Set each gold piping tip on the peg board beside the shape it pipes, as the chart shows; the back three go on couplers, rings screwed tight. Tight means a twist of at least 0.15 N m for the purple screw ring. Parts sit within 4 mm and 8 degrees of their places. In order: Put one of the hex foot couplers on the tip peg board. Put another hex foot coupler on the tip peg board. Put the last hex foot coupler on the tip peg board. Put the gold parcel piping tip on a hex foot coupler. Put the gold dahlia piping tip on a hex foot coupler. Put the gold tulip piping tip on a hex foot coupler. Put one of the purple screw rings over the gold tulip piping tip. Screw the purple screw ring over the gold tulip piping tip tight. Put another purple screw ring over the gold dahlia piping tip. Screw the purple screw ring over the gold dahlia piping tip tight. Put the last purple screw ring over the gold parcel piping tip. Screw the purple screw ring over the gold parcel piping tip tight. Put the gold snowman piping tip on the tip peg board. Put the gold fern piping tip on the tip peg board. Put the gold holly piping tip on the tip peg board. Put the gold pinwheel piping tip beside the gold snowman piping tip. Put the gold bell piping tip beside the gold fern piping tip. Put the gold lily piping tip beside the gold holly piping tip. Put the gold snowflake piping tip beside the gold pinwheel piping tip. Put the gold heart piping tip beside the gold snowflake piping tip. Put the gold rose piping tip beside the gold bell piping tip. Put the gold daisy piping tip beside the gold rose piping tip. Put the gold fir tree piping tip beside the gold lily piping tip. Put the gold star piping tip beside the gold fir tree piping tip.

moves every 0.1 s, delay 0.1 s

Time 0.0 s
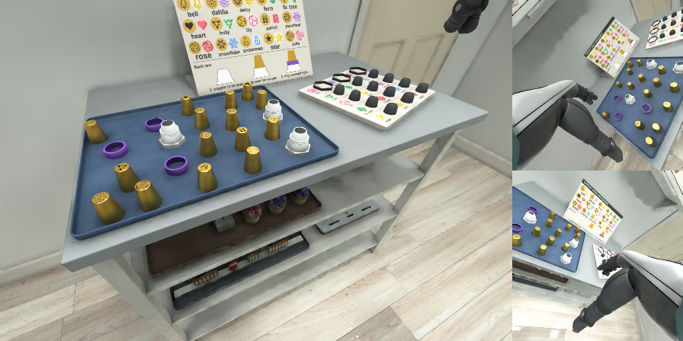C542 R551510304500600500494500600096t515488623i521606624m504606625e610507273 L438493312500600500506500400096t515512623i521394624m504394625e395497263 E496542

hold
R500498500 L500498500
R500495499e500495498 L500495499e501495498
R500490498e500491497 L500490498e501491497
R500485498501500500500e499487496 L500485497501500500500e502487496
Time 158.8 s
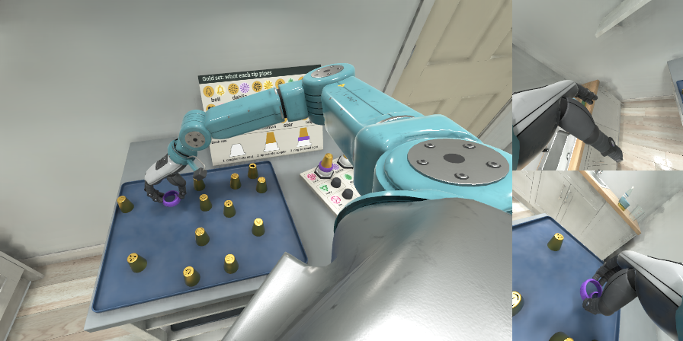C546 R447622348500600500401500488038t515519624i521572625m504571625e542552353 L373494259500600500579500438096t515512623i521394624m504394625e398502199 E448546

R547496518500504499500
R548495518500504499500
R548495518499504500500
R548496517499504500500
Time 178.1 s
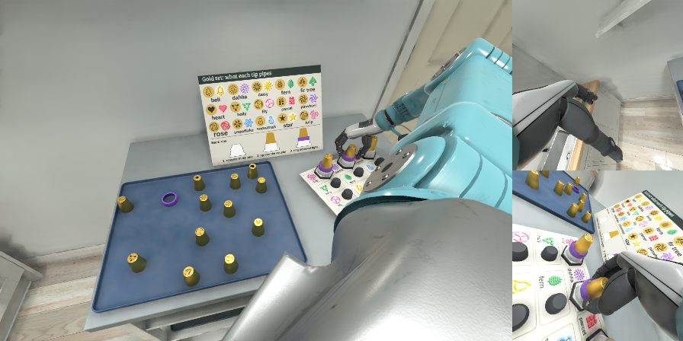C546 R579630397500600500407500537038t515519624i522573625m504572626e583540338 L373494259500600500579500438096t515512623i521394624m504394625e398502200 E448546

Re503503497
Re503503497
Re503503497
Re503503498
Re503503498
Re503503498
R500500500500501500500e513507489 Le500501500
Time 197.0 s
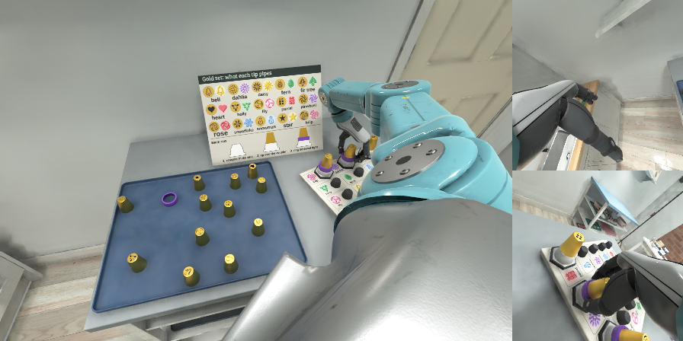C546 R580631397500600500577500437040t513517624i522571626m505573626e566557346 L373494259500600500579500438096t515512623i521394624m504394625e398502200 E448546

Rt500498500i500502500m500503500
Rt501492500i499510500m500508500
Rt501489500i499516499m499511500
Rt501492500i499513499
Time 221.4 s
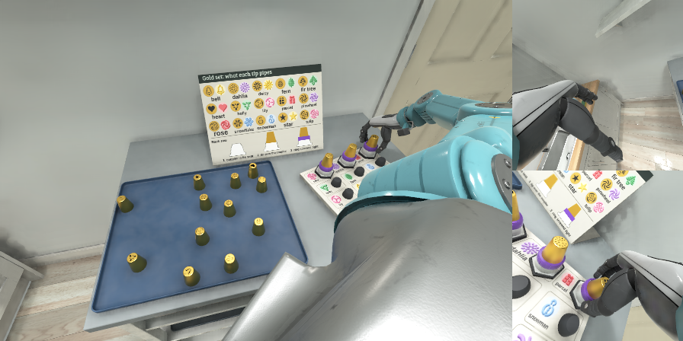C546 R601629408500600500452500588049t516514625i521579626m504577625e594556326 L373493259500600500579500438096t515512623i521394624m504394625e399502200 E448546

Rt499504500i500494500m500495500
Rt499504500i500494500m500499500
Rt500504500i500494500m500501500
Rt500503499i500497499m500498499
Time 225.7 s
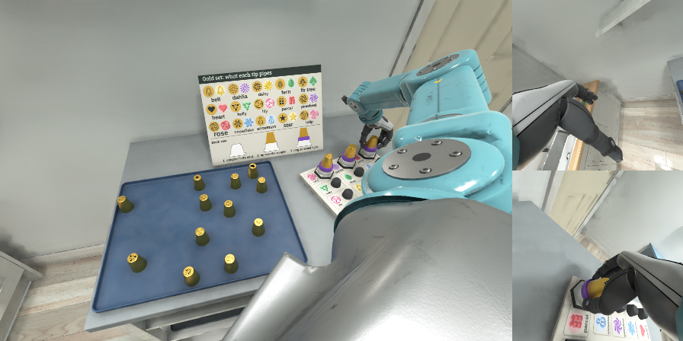C546 R602630409500600500599500514038t515519624i521572625m504573625e578545341 L373494259500600500579500438096t515512623i521394624m504394625e398502200 E448546

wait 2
Rt501510499i499493499m501496499
Rt500502500i500498500m500499500
Rt500499500i500501500m500501500
Rt500499500i500502500m500502500
Rt500498500i500502500m500502500
Rt500498500i500502500m500503500
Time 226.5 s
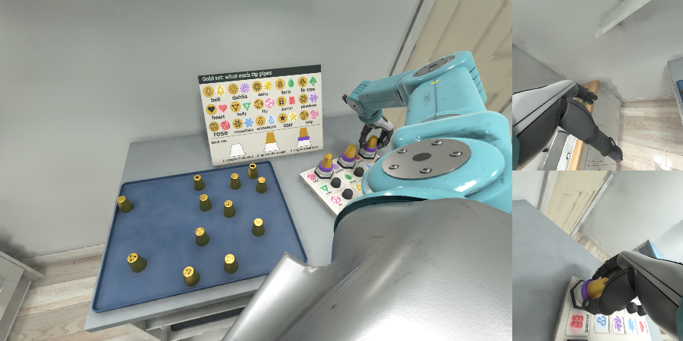C546 R602630409500600500599500512042t515517624i521574626m504575625e577546342 L373494259500600500579500438096t515512623i521394624m504394625e398502200 E448546

Rt500494500i500507500m500507500
Rt500493500i500509500m500509500
hold
hold
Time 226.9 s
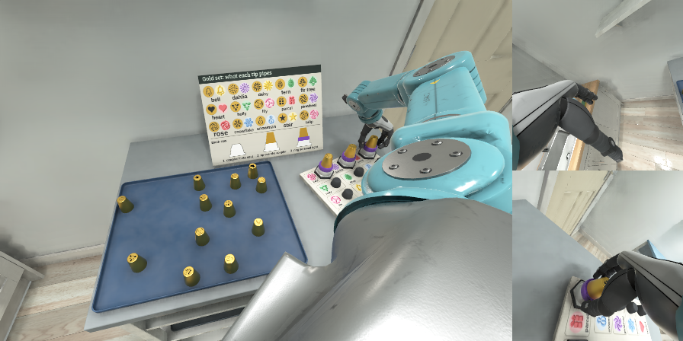C546 R602630409500600500599500512053t515513625i521580626m504581625e577546342 L373494259500600500579500438096t515512623i521394624m504394625e398502200 E448546

hold
hold
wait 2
R500500500500491500500
R500500500500479500500
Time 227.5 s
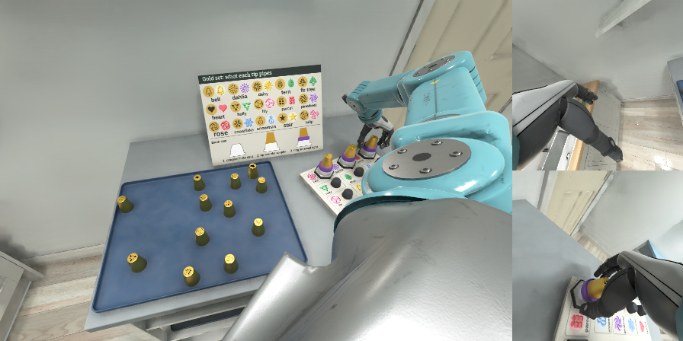C546 R602630409500600500599500513059t515510625i521584626m504584625e577546342 L373494259500600500579500438096t515512623i521394624m504394625e398502200 E448546

R501500500500468500500
R501500500500460500500
R500500500500456500500
R500500499500456500500
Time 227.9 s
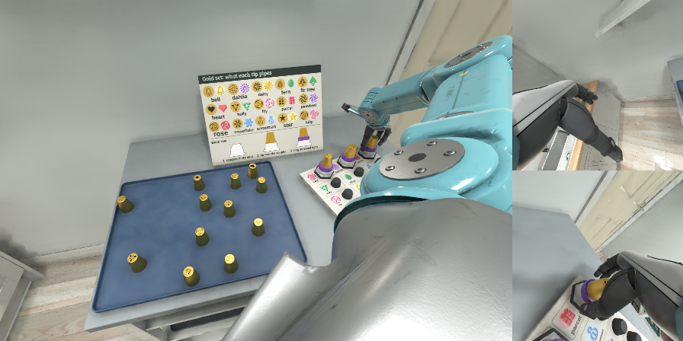C546 R602630409501600499581500559059t515510625i521584626m504584625e585539337 L373494259500600500579500438096t515512623i521394624m504394625e398502200 E448546

R500499499500461501500
R500500500500466501500
R500500500500471501500
R500500500500478501500e502500498
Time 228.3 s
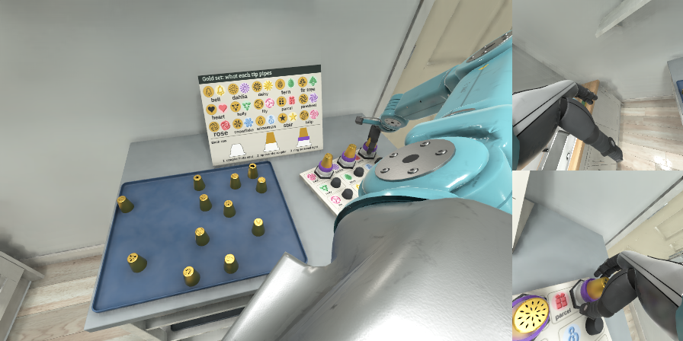C546 R601630409500600499533501594059t515510625i521584626m504584625e589533333 L373494259500600500579500438096t515512623i521394624m504394625e398502200 E448546

R501499501501484500500
R501498501501486500500
R501499500500487500500
R500501500500487500500
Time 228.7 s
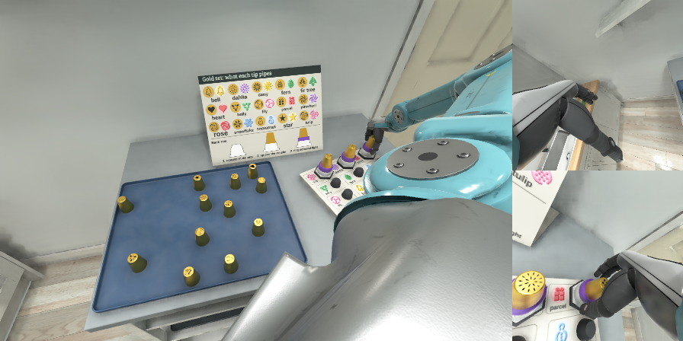C546 R602630409500600500514500599059t515510625i521584626m504584625e592536330 L373494259500600500579500438096t515512623i521394624m504394625e398502200 E448546

R499501500500487500500
R499500500500486500500
R500500500499482500500
R500500500499478500500
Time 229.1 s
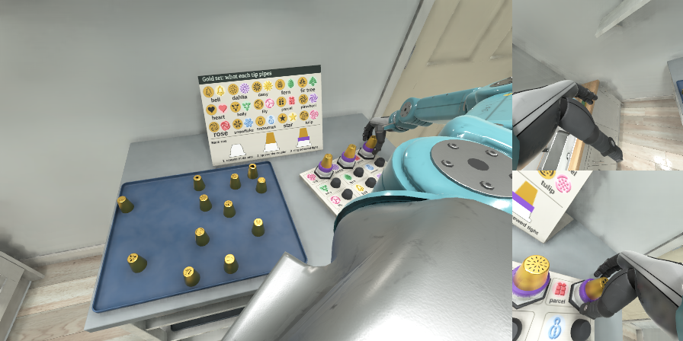C546 R602630409500600499490501600059t515510625i521584626m504584625e597547324 L373494259500600500579500438096t515512623i521394624m504394625e398502200 E448546

R499500500500476500500
R499500500501477500500
R499499498501480500500
R498499497500485500500
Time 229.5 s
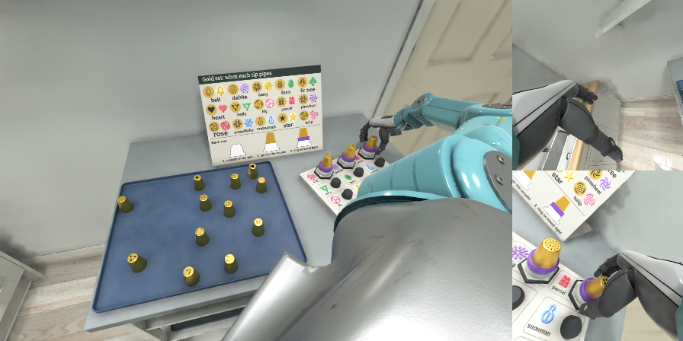C546 R601630409500600500459500591059t515510624i521584626m504584625e594557325 L373494259500600500579500438096t515512623i521394624m504394625e398502200 E448546

R499499498500492500500
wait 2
Rt500503500i500499500m500498500
Rt500507500i500495500m500495500
hold
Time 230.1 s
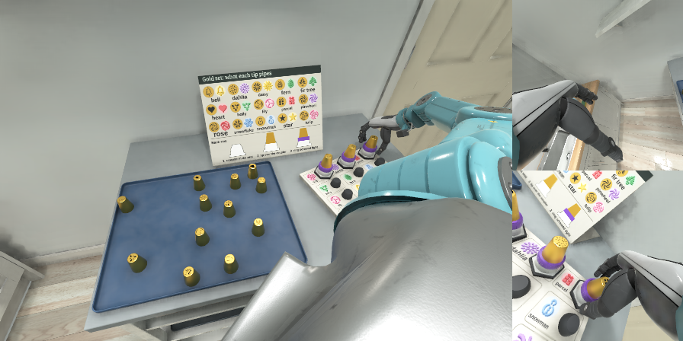C546 R601630408500600500453500588059t515510624i521584626m504584625e593558326 L373494259500600500579500438096t515512623i521394624m504394625e398502200 E448546

Ri500495500m500495500
Rt500504500i500495500m500495500
Rt500504500i500495500m500495500
Ri500495500m500495500
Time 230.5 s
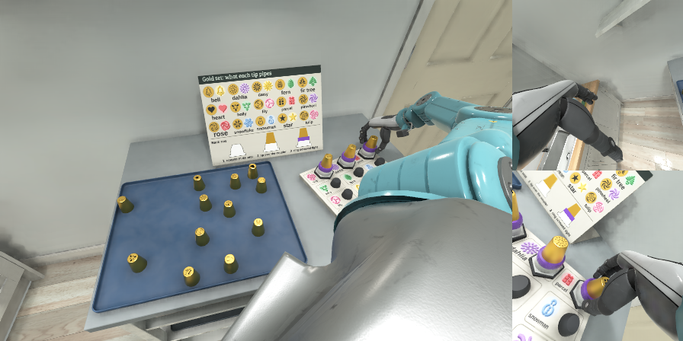C546 R601630408500600500453500588046t515517625i521578626m504578625e593558326 L373494259500600500579500438096t515512623i521394624m504394625e398502200 E448546

Rt500504500i500494500m500495500
Rt500499500i500499500m500495500
Rt500503499i500498499m500500499
Rt500509498i499494498m500499499
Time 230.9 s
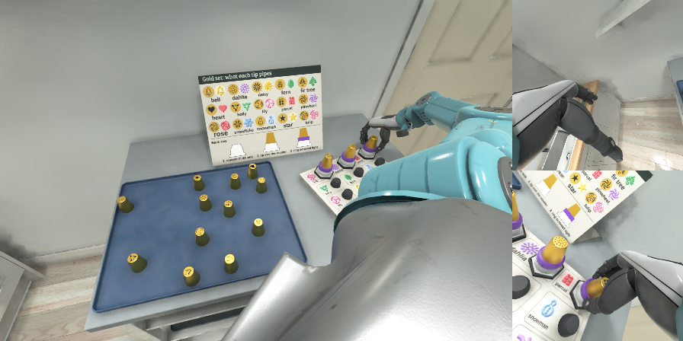C546 R601630408500600500453500588041t515518625i521574626m504573626e593558326 L373494259500600500579500438096t515512623i521394624m504394625e398502200 E448546

Rt501516497i499490498m500497499
Rt501516497i499489498m500495499
hold
R500500500500501500500m501495499
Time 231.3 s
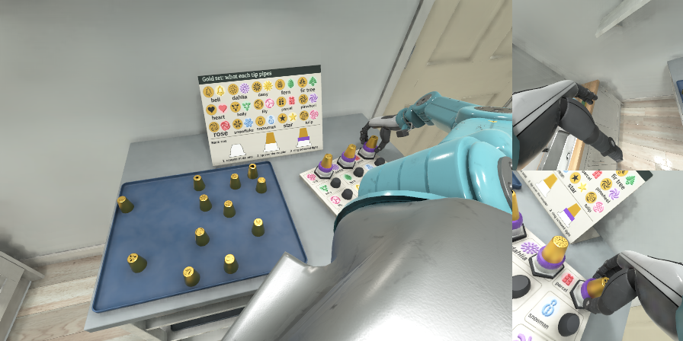C546 R601630408500600500453500588038t515520624i521574625m504573625e593558326 L373494259500600500579500438096t515512623i521394624m504394625e398502200 E448546

R500500500500505500500t502515497
R499501500500510500500
R499501500500515500500e510492490
R500500500500518500500
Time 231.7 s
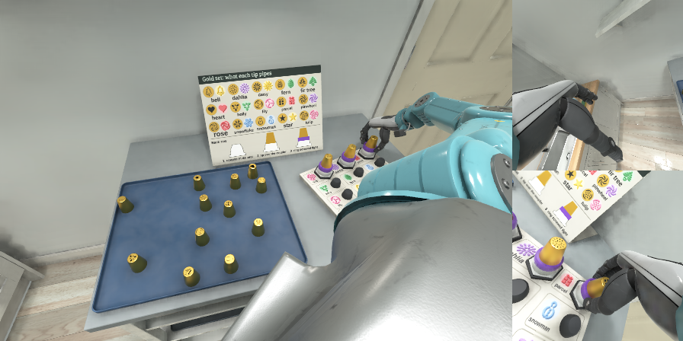C546 R601630408500600500459500591038t515520624i521574625m504573625e595556324 L373494259500600500579500438096t515512623i521394624m504394625e398502200 E448546

R500500500500519500500
R500500500500519500500
R501500500500519500500
R501499501500519500500
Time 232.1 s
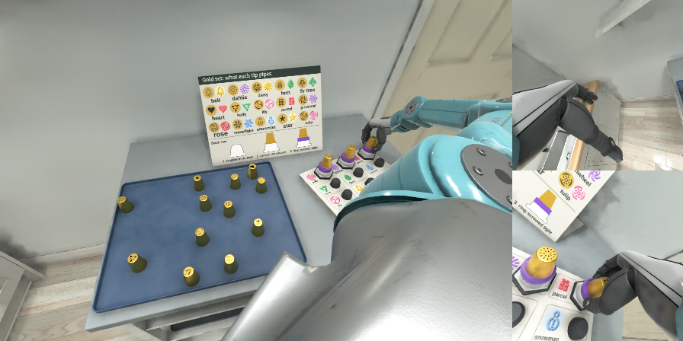C546 R601630409500600500485500599038t515520624i521574625m504573625e598550322 L373495259500600500579500438096t515512623i521394624m504394625e398503199 E448546

R500500501500519500500
R499501500500518500500e488478516
R499501500500517500500
R500501500500517500500
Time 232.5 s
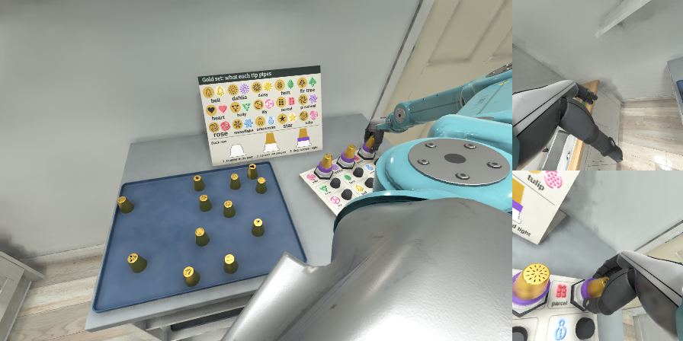C546 R601630409501600500515500599038t515520624i521574625m504573625e593537329 L373495259500600500579500438096t515512623i521394624m504394625e398503199 E448546

R500501500500518501500
R500500500500520501500
R500500500500520500500
R500500500500520499500
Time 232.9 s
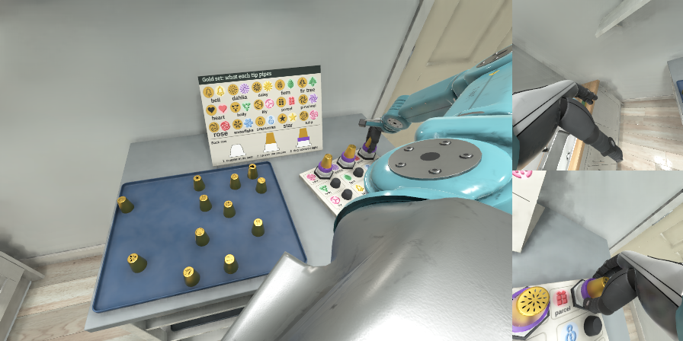C546 R601630409500600500537500593038t515520624i521574625m504573625e592536330 L373495259500600500579500438096t515512623i521394624m504394625e398503199 E448546

R500500500500520500500
R500500500500520500500
R500500500500519500500
R500500500500519500500
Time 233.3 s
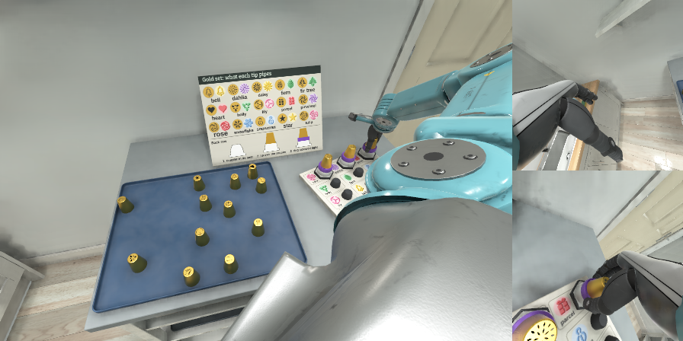C546 R601630409500600500562500578038t515520624i521574625m504573625e590537332 L373495259500600500579500438096t515512623i521394624m504394625e398503199 E448546

R500500500500519500500
R500500500500519500500
R501500500500519500500
R501501500500519500500
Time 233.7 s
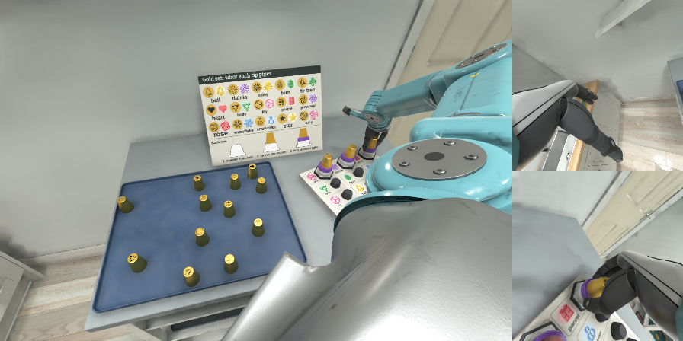C546 R601630409500600500581500558038t515520624i521574625m504573625e587539335 L373495259500600500579500438096t515512623i521394624m504394625e398503199 E448546

R500501500500519500500
R500500500500519500500
R501500501499520500500
R501500501499519500500
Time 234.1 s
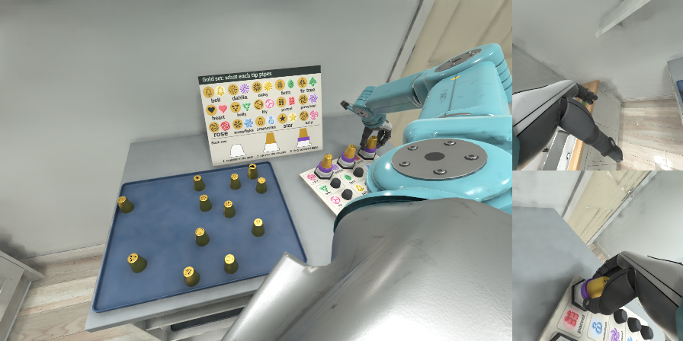C546 R601631409500600500594500533038t515520624i521574625m504573625e582542339 L373495259500600500579500438096t515512623i521394624m504394625e398503199 E448546

R500500500500516499500
R500501500500512499500
R501501500500507500500
hold
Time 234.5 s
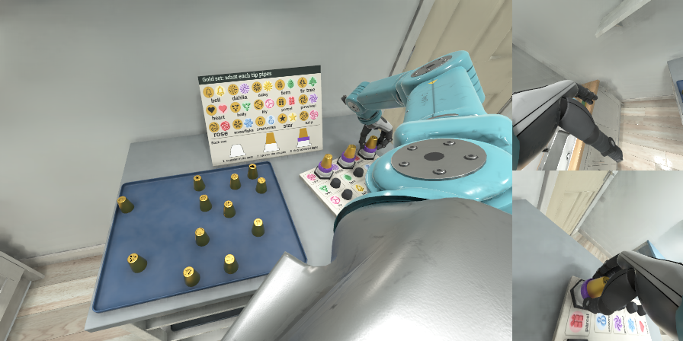C546 R601631409500600500600500510038t515520624i521574625m504573625e576546343 L373495259500600500579500438096t515512623i521394624m504394625e398503199 E448546

hold
Rt502513498i500491499m500495499
R500500500t501506499i500496499m500498499
Rt500499500i500501500m500501500
Rm500502500
Rt500499500i500502500m500502500
Rt500498500i500503500m500503500
Rt500496500i500505500m500505500
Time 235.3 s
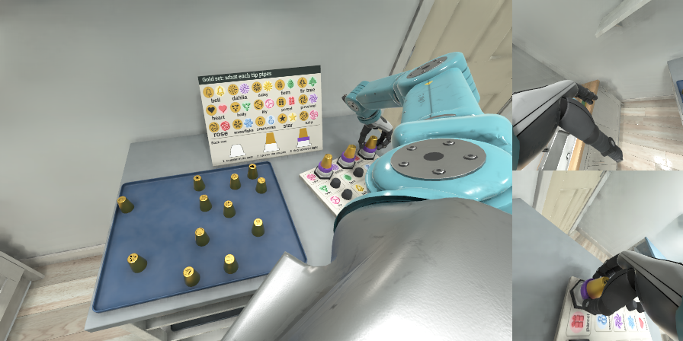C546 R601631409500600500600500508043t515517624i521576625m504575625e576546343 L373495259500600500579500438096t515512623i521394624m504394625e398503200 E448546

Rt500491500i500508500m500509500
Rt500493500
hold
hold
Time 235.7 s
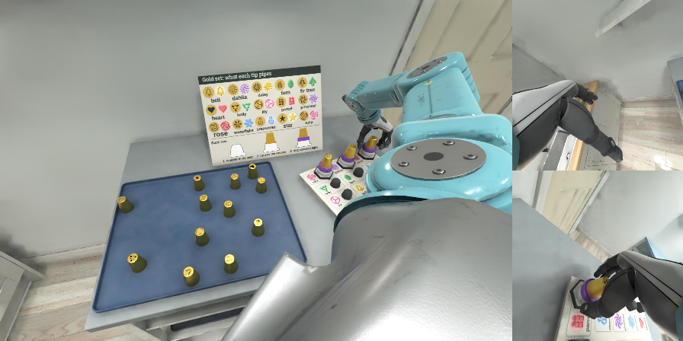C546 R602631409500600500600500508058t515510624i521583625m504583625e576547343 L373495259500600500579500438096t515512623i521394624m504394625e398503199 E448546

hold
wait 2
R500500500500490500500
R500500500500479500500
R501500500500468500500
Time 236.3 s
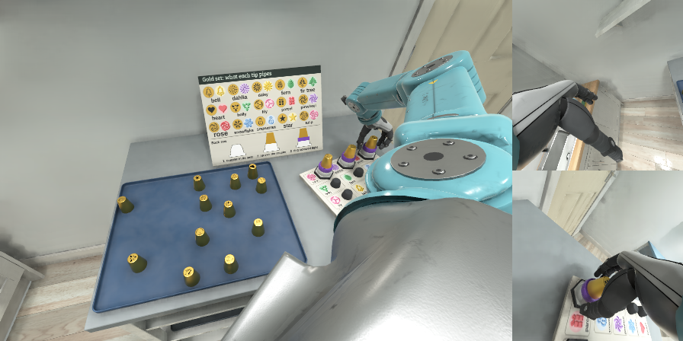C546 R601631409500600500597500522059t515509624i521584625m504584625e580544341 L373495259500600500579500438096t515512623i521394624m504394625e398503199 E448546

R501500500500459500500
R500500500500455500500
R500500499500455501500
R500500499500458501500
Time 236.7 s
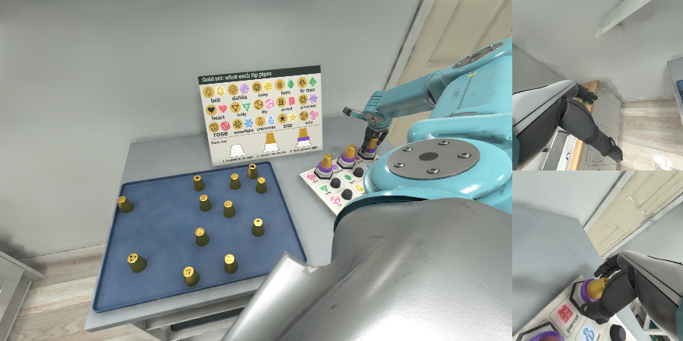C546 R601631409501600500572500570059t515509624i521584625m504584625e587539335 L373495259500600500579500438096t515512623i521394624m504394625e398503200 E448546

R500500499500461501500
R500501499500468501500
R501499500501478500500
R501499501501484500500
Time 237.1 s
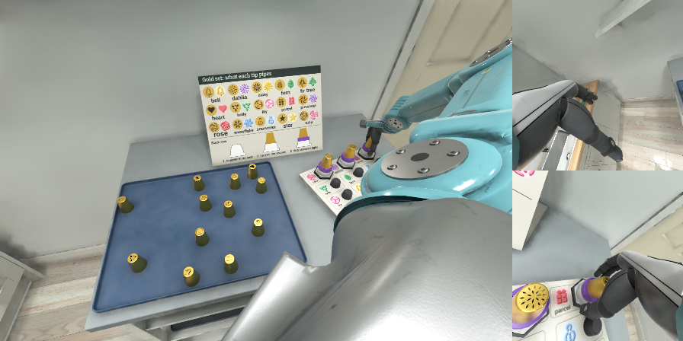C546 R601631409500600499528501596059t515509624i521584625m504584625e590535332 L373495259500600500579500438096t515512623i521394624m504394625e398503200 E448546

R502499501500486500500
R501499501500486500500
R500500500500486500500
R499501499500485500500e508517490
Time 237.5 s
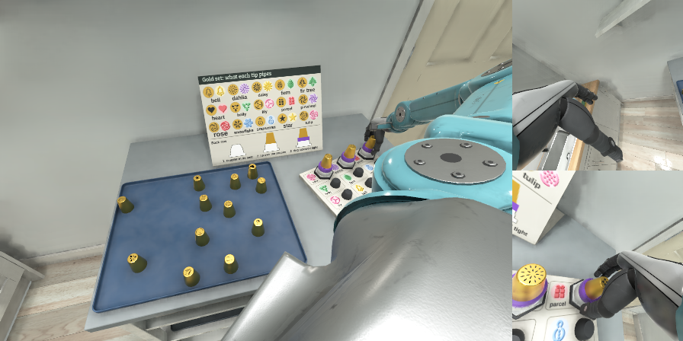C546 R602631409500600500505500600059t515509624i521584625m504584625e595541327 L373495259500600500579500438096t515512623i521394624m504394625e398503200 E448546

R499500499500482500500
R500500500500479499500
R499500500500477500500
R499500500500477500500
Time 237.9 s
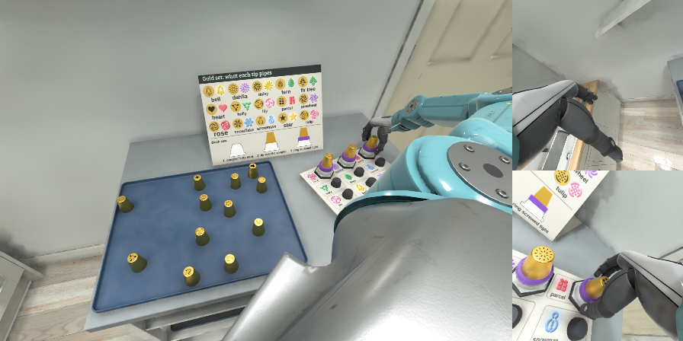C546 R602630409500600500480500598059t515509624i521584625m504584625e597547324 L373494259500600500579500438096t515512623i521394624m504394625e398502200 E448546

R499499500500479500500
R499499499500482500500
R499499498500489500500
hold
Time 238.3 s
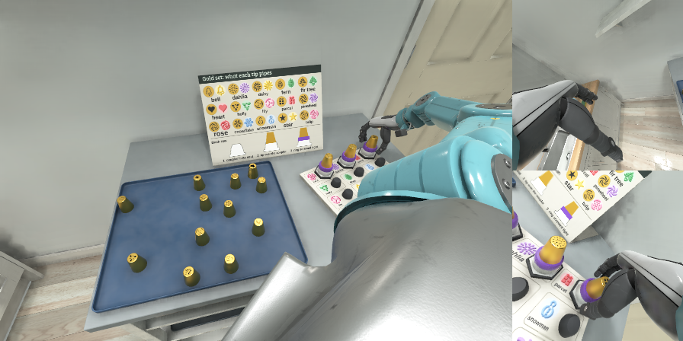C546 R601630408500600500453500588059t515509624i521584625m504584625e593557326 L373494259500600500579500438096t515512623i521394624m504394625e398502200 E448546

R500500500
hold
hold
Rt500507500i500495500m500495500
hold
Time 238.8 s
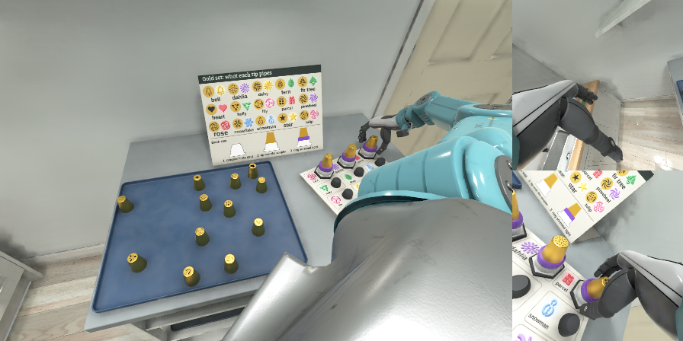C546 R601630408500600500452500588059t515509624i521584625m504584625e593557326 L373494259500600500579500438096t515512623i521394624m504394625e398502200 E448546

Ri500495500m500495500
Rt500504500i500495500m500495500
Rt500504500i500495500m500495500
Ri500495500m500495500
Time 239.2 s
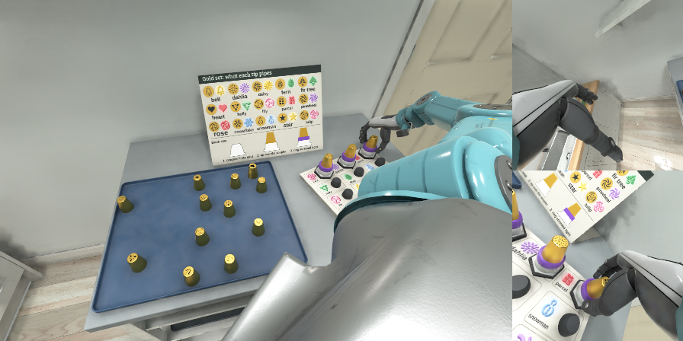C546 R601630408500600500453500588047t515516624i521578625m504578625e593557326 L373494259500600500579500438096t515512623i521394624m504394625e398502200 E448546

Rt500504500i500495500m500495500
Rt500499500i500501500m500495500
Rt500502500i500499500m500499500
Rt501508499i500495499m500499499
Rt501515498i499491499m500497499
